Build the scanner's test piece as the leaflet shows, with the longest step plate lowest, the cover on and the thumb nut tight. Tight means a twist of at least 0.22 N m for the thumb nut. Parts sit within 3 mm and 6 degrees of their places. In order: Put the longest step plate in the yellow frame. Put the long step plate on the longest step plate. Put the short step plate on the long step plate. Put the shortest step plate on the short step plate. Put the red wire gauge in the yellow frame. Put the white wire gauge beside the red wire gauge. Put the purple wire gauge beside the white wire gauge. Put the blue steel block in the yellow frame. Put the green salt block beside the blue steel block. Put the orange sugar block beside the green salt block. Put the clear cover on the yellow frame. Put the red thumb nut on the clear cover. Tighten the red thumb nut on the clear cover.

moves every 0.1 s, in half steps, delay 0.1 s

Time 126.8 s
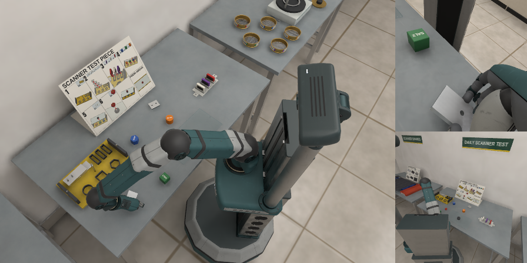C559 R443824355484591539594526478022t516521607i517572608m506545563e492720366

R499510502488472483500
R499508502487472481500
R499508502486470483500
R499506502484470485500
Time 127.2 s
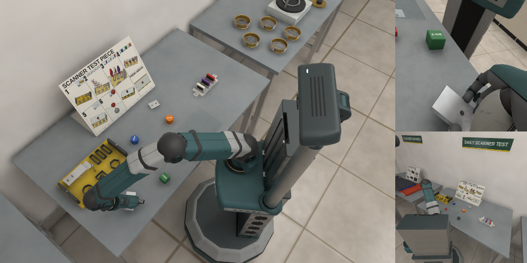C559 R443826355490596527599511498022t516521607i517572608m506545563e489724365

R500504503485474487500
R500502503486478489500
R499502502488480493500
R500502500489484494500
